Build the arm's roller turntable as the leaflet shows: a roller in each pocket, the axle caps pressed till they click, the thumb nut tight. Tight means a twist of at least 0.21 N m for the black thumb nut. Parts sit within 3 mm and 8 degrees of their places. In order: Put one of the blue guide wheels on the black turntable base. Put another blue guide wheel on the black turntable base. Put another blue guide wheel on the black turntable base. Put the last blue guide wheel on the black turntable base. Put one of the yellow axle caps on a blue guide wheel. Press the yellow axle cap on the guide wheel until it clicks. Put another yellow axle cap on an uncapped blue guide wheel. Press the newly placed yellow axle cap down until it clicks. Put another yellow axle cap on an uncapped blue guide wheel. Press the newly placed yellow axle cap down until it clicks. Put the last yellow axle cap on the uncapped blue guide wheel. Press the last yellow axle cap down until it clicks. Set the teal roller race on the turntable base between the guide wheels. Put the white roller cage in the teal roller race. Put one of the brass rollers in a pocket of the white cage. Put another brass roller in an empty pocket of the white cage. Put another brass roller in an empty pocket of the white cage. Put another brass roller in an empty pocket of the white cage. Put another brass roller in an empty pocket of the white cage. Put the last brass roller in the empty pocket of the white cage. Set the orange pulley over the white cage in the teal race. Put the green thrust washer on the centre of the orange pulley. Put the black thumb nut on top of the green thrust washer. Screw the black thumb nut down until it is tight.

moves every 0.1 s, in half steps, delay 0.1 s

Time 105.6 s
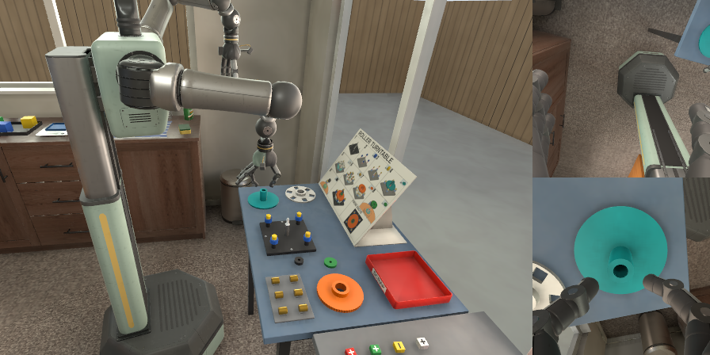C529 R505651519500600500400500501042t500469645i523602629m500528646r477603629e514550453 L467568595500600500534500406126t500576645i523426647m500426647r477426647e399488625

R498516496
R498534492
R498538492
R498532496
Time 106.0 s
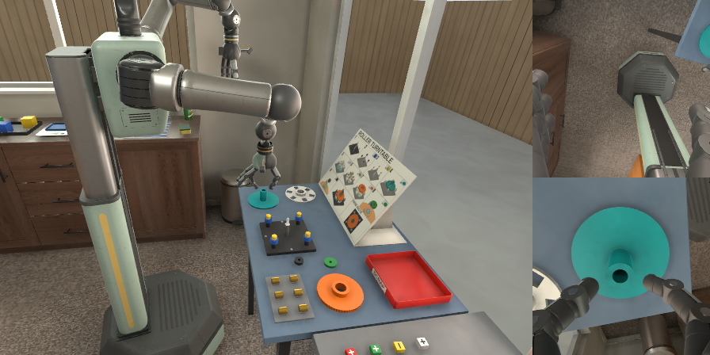C529 R505656519500600500400500501042t500469645i523602629m500528646r477603629e513554453 L467568595500600500534500406126t500576645i523426647m500426647r477426647e399488625

R497518499
hold
hold
hold
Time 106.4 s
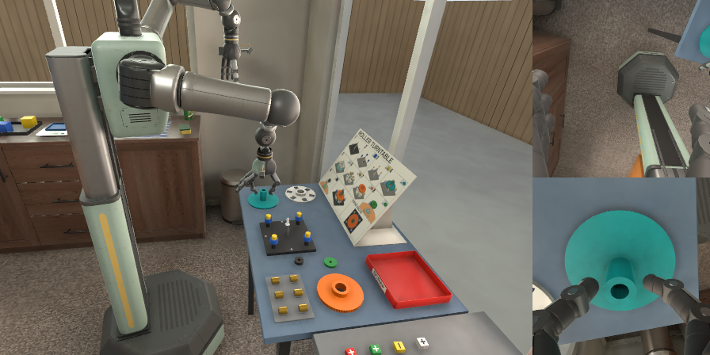C529 R505659519500600500400500501042t500469645i523602629m500528646r477603629e513556453 L467568595500600500534500406126t500576645i523426647m500426647r477426647e399488625

hold
R501498497
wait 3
R498498496500498500500t500503500m500497500
Rt500507500m500494500
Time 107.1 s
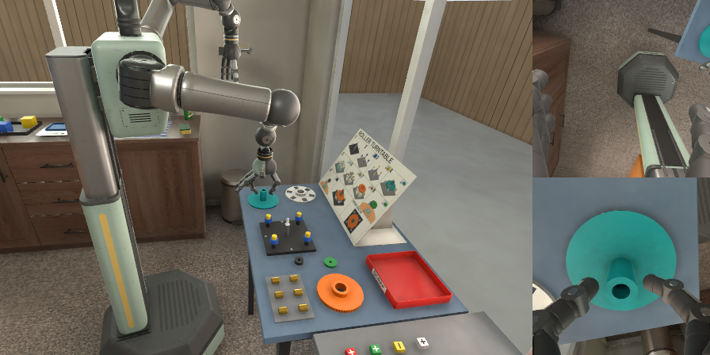C529 R505659519500600500400500501041t500469645i523602629m500528646r477603629e513555453 L467568595500600500534500406126t500576645i523426647m500426647r477426647e399488625

Rt500510500m500491500
Rt500502500m500499500
Rt500505499i500500501m500493498r500498502
Rt500510497i500498502m500485495r500494505
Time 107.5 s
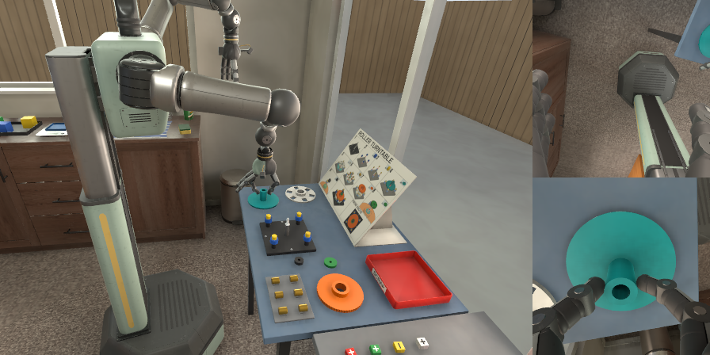C529 R505659518500600500400500500029t500476645i523602629m500523646r477603629e513555453 L467568595500600500534500406126t500576645i523426647m500426647r477426647e399488625

Rt500516495i500494505m500476491
R500496496t500515495i500494505r500494505
R506476480t500515495i500494505r500494505
R513456458500498500500i500494505r500494505
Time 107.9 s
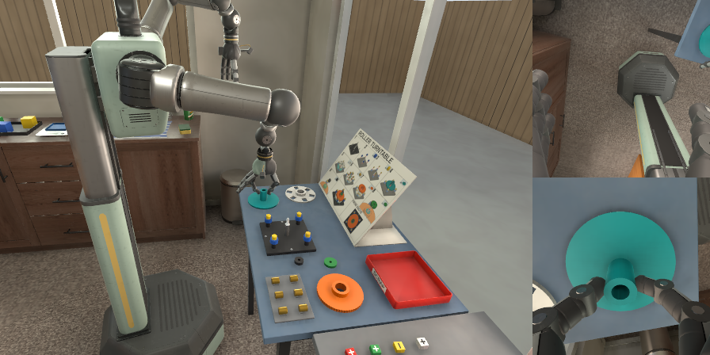C529 R505658518500600500400500500024t500478644i523598633m500519645r477597634e514554451 L467568595500600500534500406126t500576645i523426647m500426647r477426647e399488625

R522446434500494500500i500493505r500493505e505456433
R528446415500492500500i500493504e500456413
R530450406500492500500i500493504m500478492e493462408
R532452405500492500500i500493504r500497502e485464405 Le506496499
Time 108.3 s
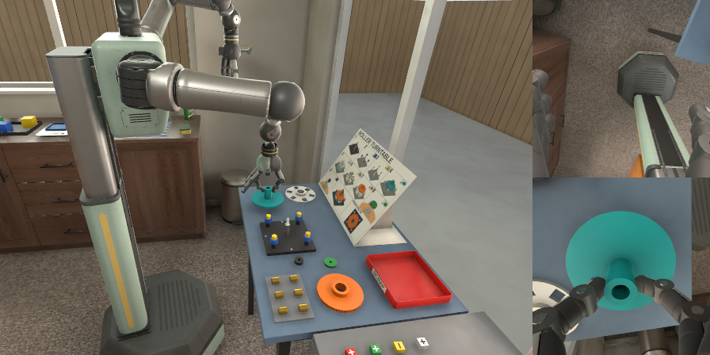C529 R511647502500600500400500496024t500478644i523589639m500519645r477589640e513545433 L467568595500600500534500406126t500576645i523426647m500426647r477426647e399488625

R533454407501492502500i500493504r500497502e479464406
R532454405498492501500i500493504m500478491e475456416
R532452405498492501500i500493503e470452424
R531456407500492500500e464464420
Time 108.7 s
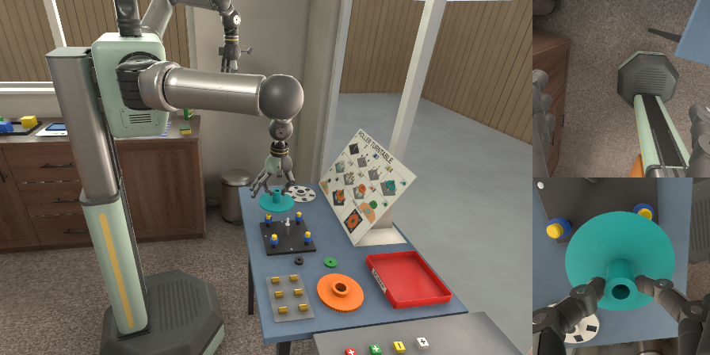C529 R518637482500600500401500489024t500478644i523582643m500519646r477586642e508535413 L467568595500600500534500406126t500576645i523426647m500426647r477426647e399488625

R531478407500492500500e463488427
R529502413500492500500e466504439
R517530443e483516468
R508544474e499520498
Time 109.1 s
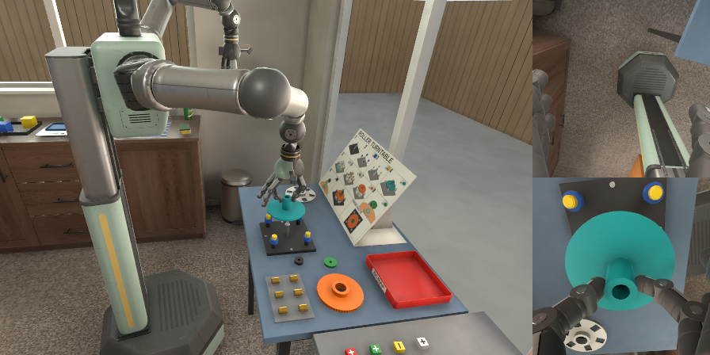C529 R525635463500600501401500483024t500478644i523578645m500519646r477586642e500535399 L467568595500600500534500406126t500576645i523426647m500426647r477426647e399488625

R499532494
R498510501
hold
hold
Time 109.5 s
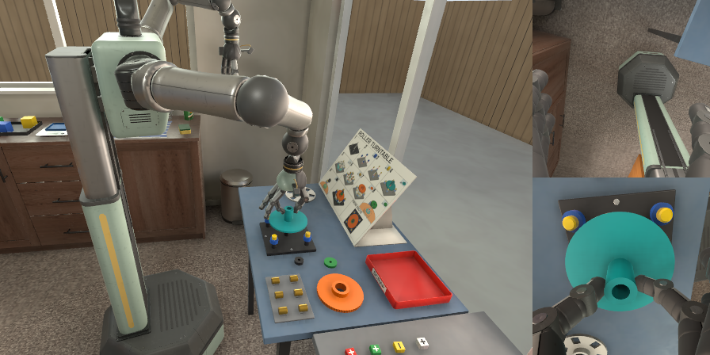C529 R526641461500600500401500483024t500478644i523578645m500519646r477586642e501537399 L467568595500600500534500406126t500576645i523426647m500426647r477426647e399488625

hold
hold
R499498503
hold
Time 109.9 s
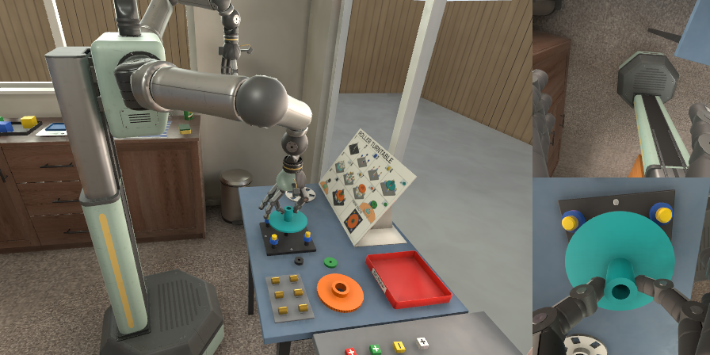C529 R525641461500600500401500483024t500478644i523578645m500519646r477586642e501537399 L467568595500600500534500406126t500576645i523426647m500426647r477426647e399488625

hold
hold
hold
R497502499
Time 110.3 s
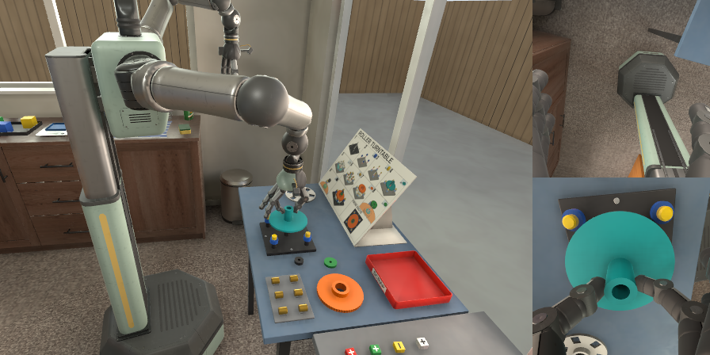C529 R525641461500600500401500483024t500478644i523578645m500519646r477586642e501537399 L467568595500600500534500406126t500576645i523426647m500426647r477426647e399488625

R496506500
R496508500
R498508501
R498508501
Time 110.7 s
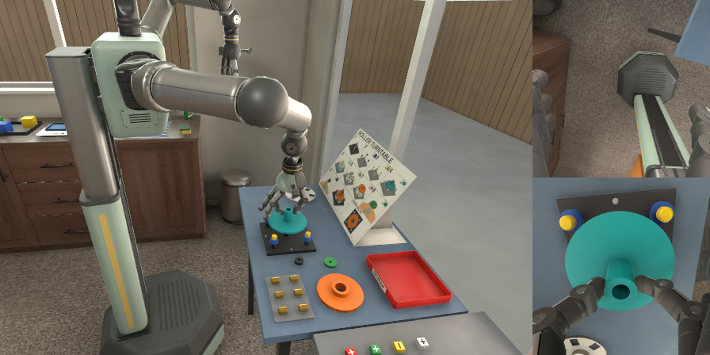C529 R525642461500600500401500483024t500478644i523578645m500519646r477586642e501538400 L467568595500600500534500406126t500576645i523426647m500426647r477426647e399488625

R497508499
R497510499
R497510499
R497508499
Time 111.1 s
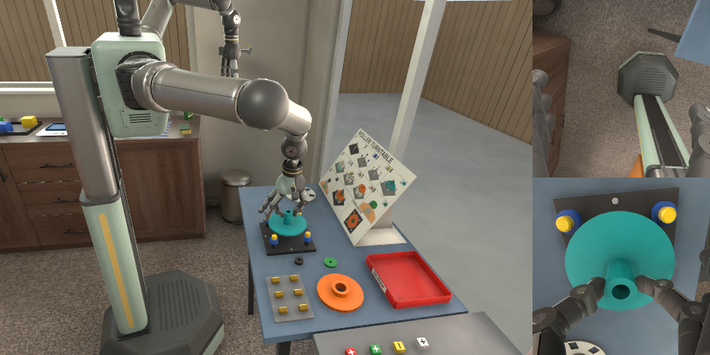C529 R525645461500600500401500483024t500478644i523578645m500519646r477586642e501539400 L467568595500600500534500406126t500576645i523426647m500426647r477426647e399488625

R498508501
R498508501
R497508499
R497508499
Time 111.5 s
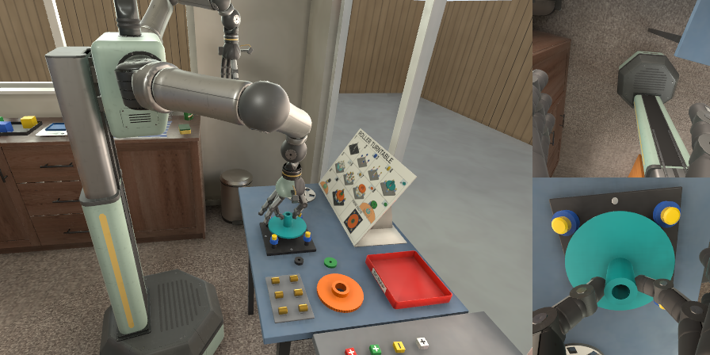C529 R525647461500600500401500483024t500478644i523578645m500519646r477586642e502541401 L467568595500600500534500406126t500576645i523426647m500426647r477426647e399488625

R497508499
R497508499
R497508499
R498508501
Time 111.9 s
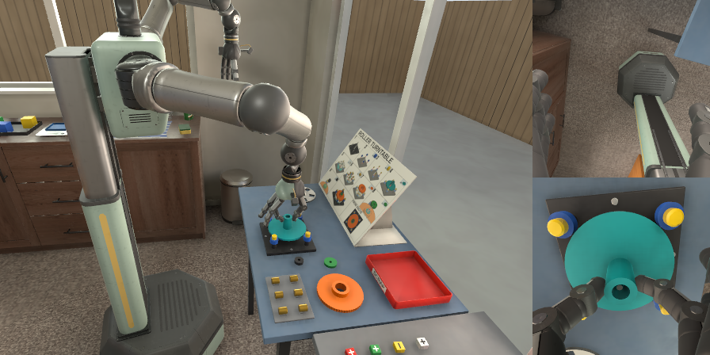C529 R525649461500600500401500483024t500478644i523578645m500519646r477586642e502542401 L467568595500600500534500406126t500576645i523426647m500426647r477426647e399488625

R498508501
R497508499
R497508499
R497508499
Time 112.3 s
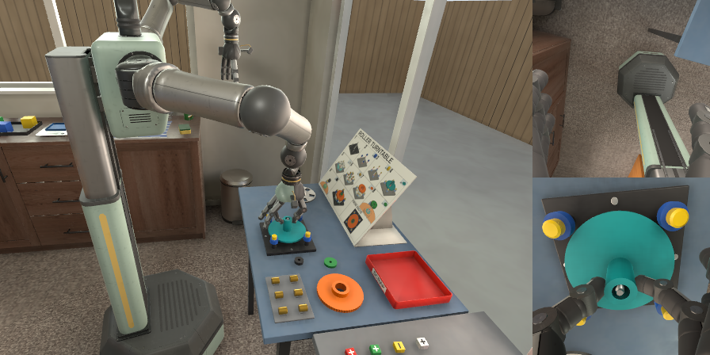C529 R525652461500600500401500483024t500478644i523578645m500519646r477586642e502543402 L467568595500600500534500406126t500576645i523426647m500426647r477426647e399488625

R497508499
R497508499
R497510499
R497510499
